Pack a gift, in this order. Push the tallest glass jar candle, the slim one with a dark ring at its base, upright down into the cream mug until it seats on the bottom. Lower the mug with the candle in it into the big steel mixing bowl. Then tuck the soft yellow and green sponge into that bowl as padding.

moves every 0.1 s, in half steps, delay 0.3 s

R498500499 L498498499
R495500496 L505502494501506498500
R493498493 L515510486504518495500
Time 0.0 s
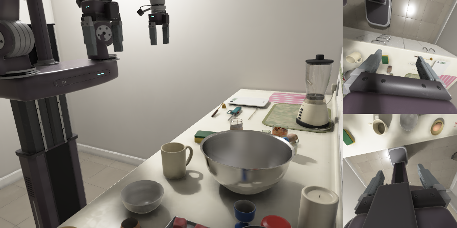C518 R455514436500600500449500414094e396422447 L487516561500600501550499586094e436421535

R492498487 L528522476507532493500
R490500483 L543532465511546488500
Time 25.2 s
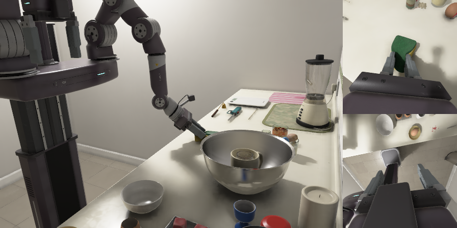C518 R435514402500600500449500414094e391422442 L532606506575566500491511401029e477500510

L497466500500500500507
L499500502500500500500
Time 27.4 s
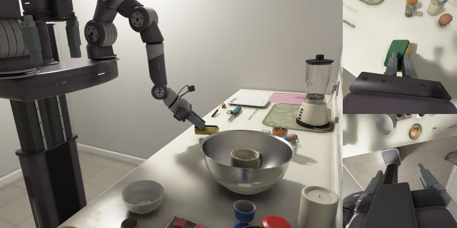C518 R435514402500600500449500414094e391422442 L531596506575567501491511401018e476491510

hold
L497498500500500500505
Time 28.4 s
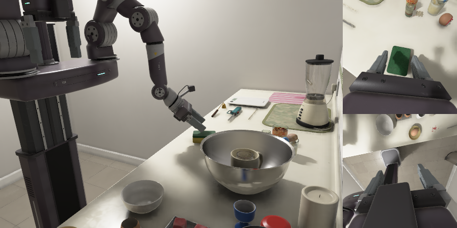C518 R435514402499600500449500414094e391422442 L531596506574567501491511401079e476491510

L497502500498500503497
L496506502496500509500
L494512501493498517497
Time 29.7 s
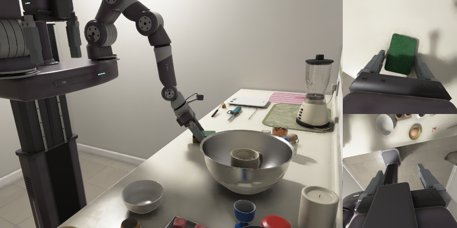C518 R435514402500600500449500414094e391422442 L530609506556583496492500400079e481494514

L498498499500500500497
L500498500500500500496
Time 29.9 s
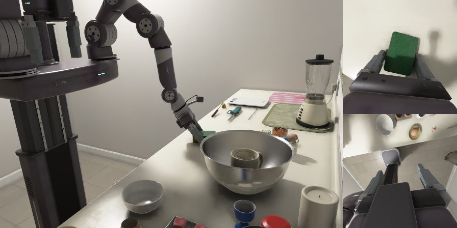C518 R435514402500600500449500414094e390422442 L530611506556583496492500400079e481496514

hold
L499498502500500500497
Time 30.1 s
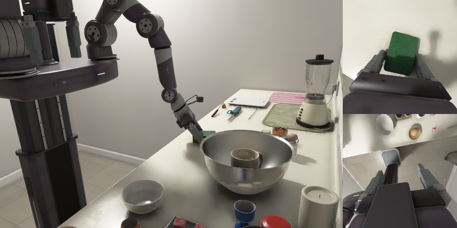C518 R435514402500600500449500414094e390422442 L530611506556583496492500400076e481496514

hold
L497498500500500500497
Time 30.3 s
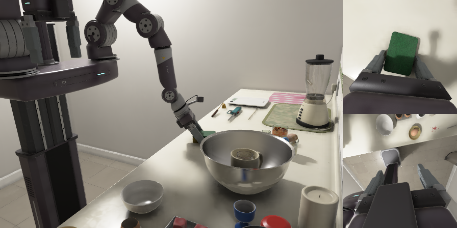C518 R435514402499600500449500414094e391422442 L530611506556583496492500400075e481496514

L497498500
L497498500498500499497
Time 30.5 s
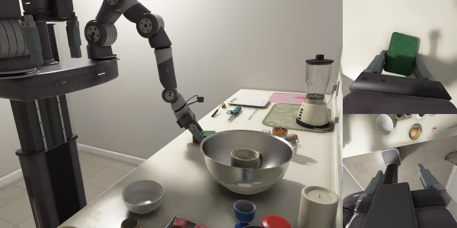C518 R435514402499600500449500414094e391422442 L530611506556583496492500400072e481496514

hold
L499498502500500500497
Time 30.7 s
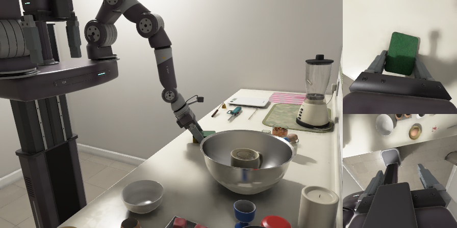C518 R435514402500600500449500414094e390422442 L530611506555583496492500400069e481496514

hold
L497498500500500500497
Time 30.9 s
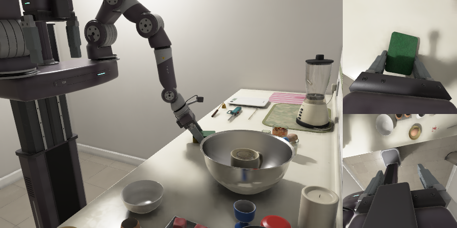C518 R435514402499600500449500414094e391422442 L530611506556583495492500400066e481496514

hold
L499498502500500500497
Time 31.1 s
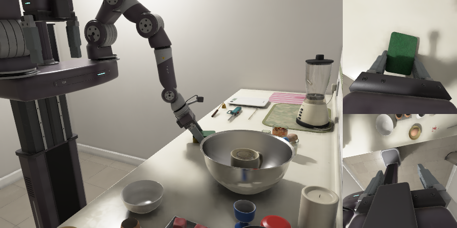C518 R435514402499600500449500414094e391422442 L530610506556583495492500400064e481496514

hold
hold
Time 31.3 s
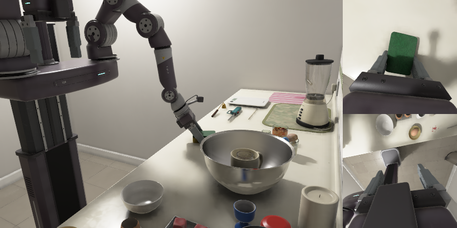C518 R435514402499600500449500414094e391422442 L530610506556583495492500400061e481496514

L498496499
L498484499
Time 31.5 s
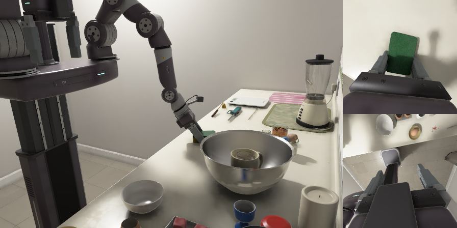C518 R435514402500600500449500414094e391422442 L530610506556583495492500400059e481496514

L499470502
L499456502
L497450500
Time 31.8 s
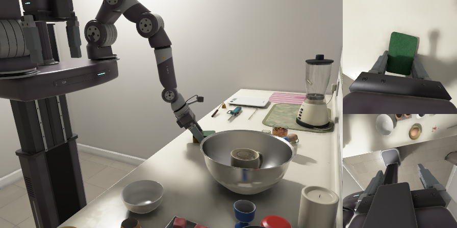C518 R435514402499600500449500414094e391422442 L530610506555583495492500400059e481496514

L497456500
L499468502
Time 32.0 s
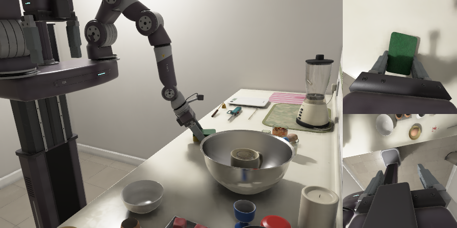C518 R435514402499600500449500414094e391422442 L530607506556583495492500400059e481493514

L500482500
hold
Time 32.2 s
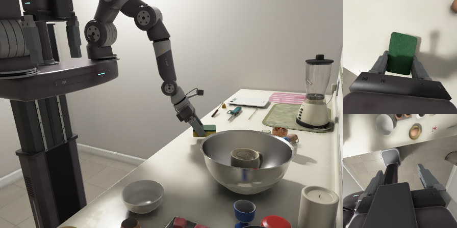C518 R435514402499600500449500414094e391422442 L530602506556583495492500400059e479488515

hold
hold
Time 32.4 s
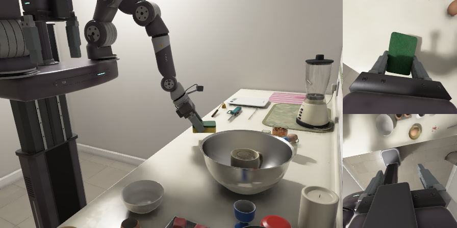C518 R435514402499600500449500414094e391422442 L530599506556583495492500400059e479485515

L500480497
L500458490
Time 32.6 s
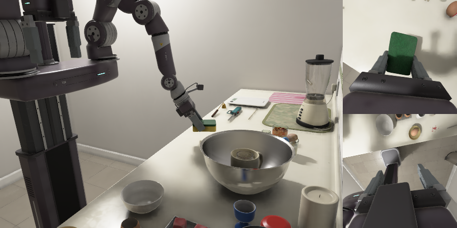C518 R435514402499600500449500414094e391422442 L530598506556583496492500400059e478484515

L501432478
L505416466500498500500
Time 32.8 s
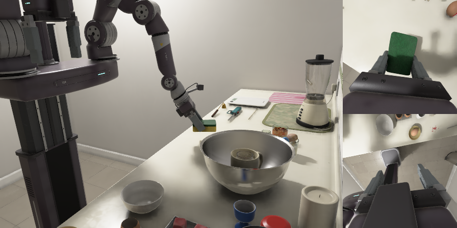C518 R435514402499600500449500414094e391422442 L530598506556583496492500400059e478484515

L509412447498492503500
L512416429495488506500
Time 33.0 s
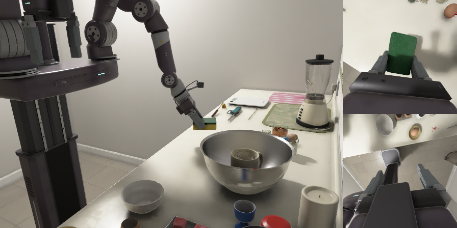C518 R435514402499600500449500414094e391422442 L530594505556583496492500400059e477481515

L513430413494484508500
L516448403491480509500
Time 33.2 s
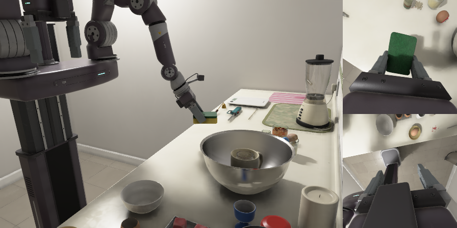C518 R435514402499600500449500414094e391422442 L531585502556583496493500400059e475473513

L515462395490476510500
L514468392490476510500
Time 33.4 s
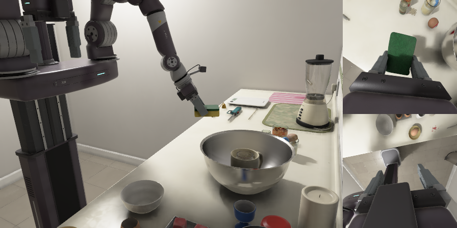C518 R435514402499600500449500414094e391422442 L532576495554584497497498400059e474465509

L513472391486478512500
L512472388479482512500
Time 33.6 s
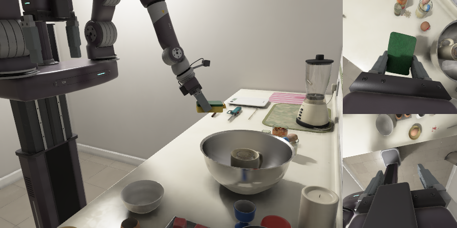C518 R435514402500600500449500414094e391422442 L533571485552586499505496400059e476460502

L513474383471484513500
L514478382465486514500
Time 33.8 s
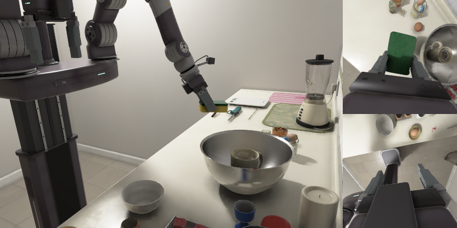C518 R435514402499600500449500414094e391422442 L535568474548588501514493401059e479458494

L517482381458490517500
L517486381454494516500
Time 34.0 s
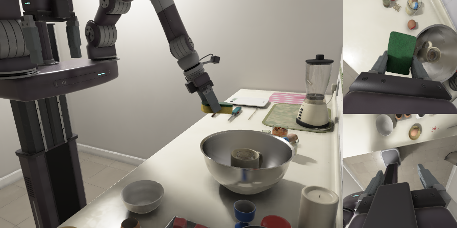C518 R435514402500600500449500414094e390422442 L536565462544590498521488403059e479458489

L516488386449496515500
L516490393448498517500
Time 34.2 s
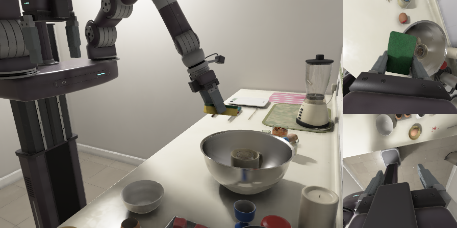C518 R435514402500600500449500414094e390422443 L537564449539592490528478406059e480460486

L516488396447498516500
L515490395445498514500
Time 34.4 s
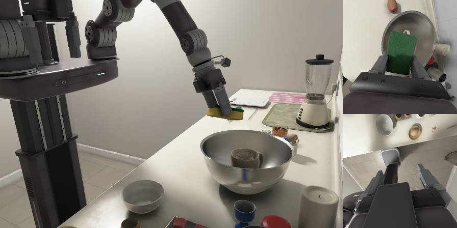C518 R435514402500600500449500414094e390422442 L538563437533592477532466411059e481463484

L514510406449500512500
L514538423459500509500
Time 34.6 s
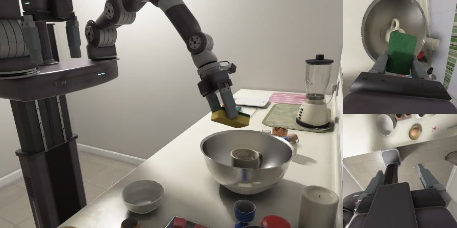C518 R435514402500600500449500414094e390422442 L539563425527588461535454419059e484468483

L510564455474500506500
L505580486
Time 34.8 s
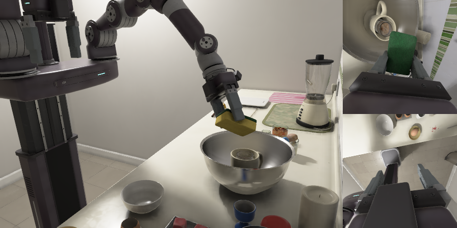C518 R435514402500600500449500414094e390422443 L540562414522581446539441429059e486474482

L505584504494498501500
Re503500500 L503580510496498499500e496598512
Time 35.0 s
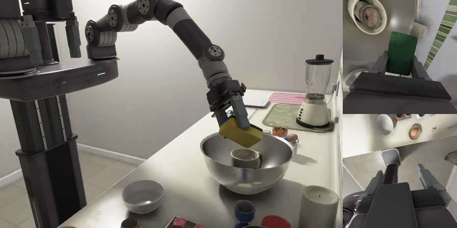C518 R435514402500600500449500414094e390422443 L542566405519573434541433438059e488484480

Re501500496 L503570512e492592514
L503554512e491576516
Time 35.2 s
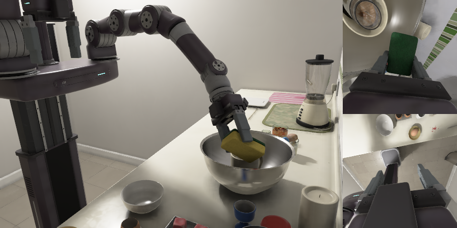C518 R435514402500600500449500414094e390422443 L542575403518571431542432440059e489495479

Re500504500 L503542510e495560511
L503530507e493550510
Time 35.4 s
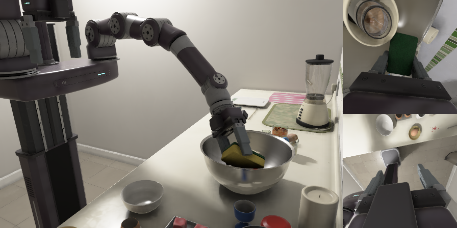C518 R435514402500600500449500414094e390422443 L542584403518570431543431441059e489505480

L501516506
hold
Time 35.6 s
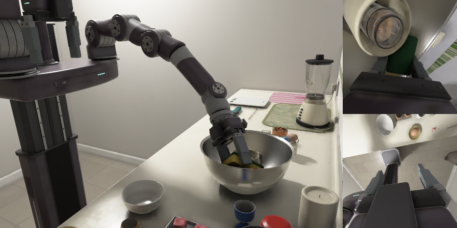C518 R435514402500600500449500414094e390422443 L543591404518570430542431442059e488513482

hold
hold
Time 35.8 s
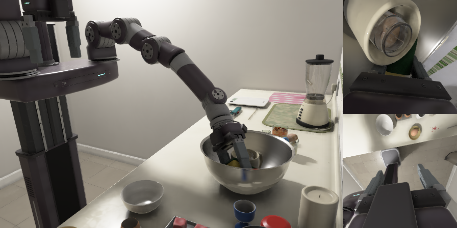C518 R435514402500600500449500414094e390422443 L543594404518569430543431442059e487518483

hold
hold
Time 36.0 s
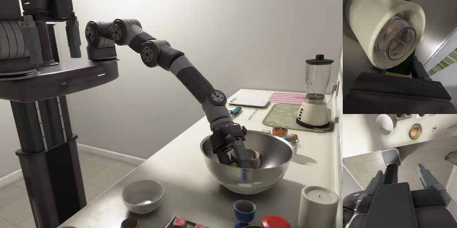C518 R435514402500600500449500414094e390423443 L543595405518569430542431442059e487519483

L498496503
hold
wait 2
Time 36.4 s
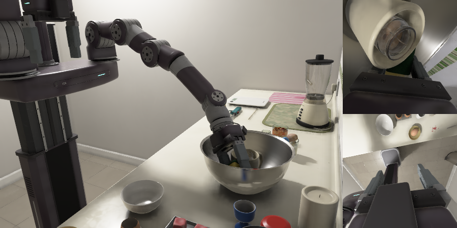C518 R435514402500600500449500414094e390423443 L543595405518569430543430442059e487519483

L498498503500500500513
hold
hold
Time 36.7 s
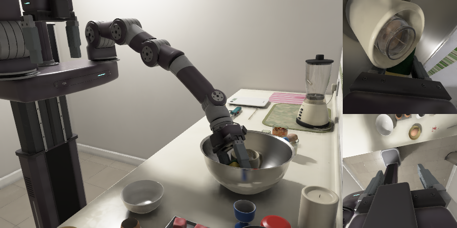C518 R435514402500600500449500414094e390423443 L543595405518569430543430442059e487519483

hold
L497492508
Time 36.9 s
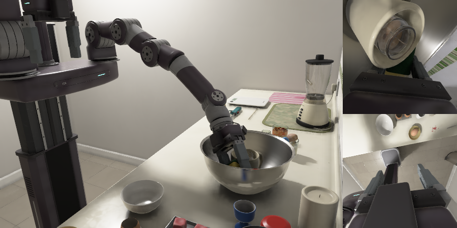C518 R435514402500600500449500414094e390423443 L543595405518569430543431442072e487519483

L491480516
Re501498498 L485466524e489462515
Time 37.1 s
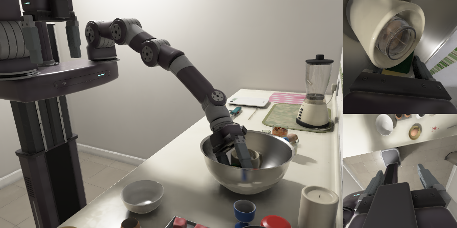C518 R435514402500600500449500414094e390423443 L543595405518569430543431442072e487519483

Re501496498 L482456531e482460524
Re502496497 L479448536e477456528
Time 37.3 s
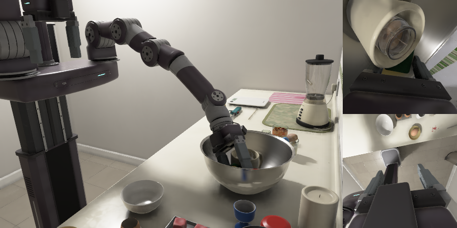C518 R435514402500600500449500414094e390423443 L543595405518569430543431442072e487518483

Re502498497 L477440535e477444528
Re501500498 L477430532e476438527
